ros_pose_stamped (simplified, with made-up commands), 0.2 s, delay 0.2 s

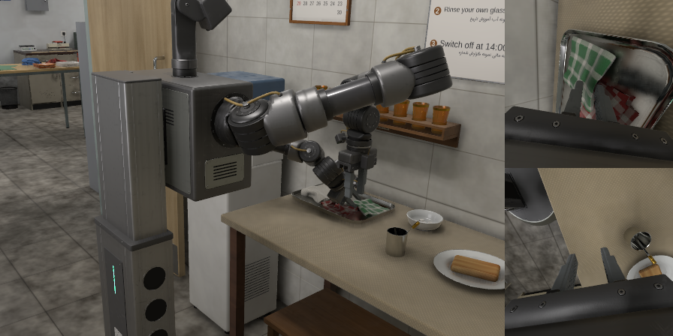R 414 -284 212, 0 0 -100, 100 -1 0, 40. L 697 -74 48, 73 -3 -68, -68 3 -73, 20. Base. Camera -636 -1086 689, 61 73 -31, 77 -64 2
right_pose: {position: {x: 0.4140, y: -0.2840, z: 0.2115}, orientation: {x: -0.712, y: -0.702, z: 0.001, w: 0.002}}
right_gripper: {position: 0.0397}
left_pose: {position: {x: 0.6971, y: -0.0744, z: 0.0481}, orientation: {x: -0.634, y: 0.661, z: -0.289, w: 0.277}}
left_gripper: {position: 0.0204}
base: {forward: 0.0000, left: 0.0000, turn_left: 0.000}

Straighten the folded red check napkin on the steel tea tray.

left_pose: {position: {x: 0.6788, y: -0.0728, z: 0.0603}, orientation: {x: -0.635, y: 0.661, z: -0.289, w: 0.277}}
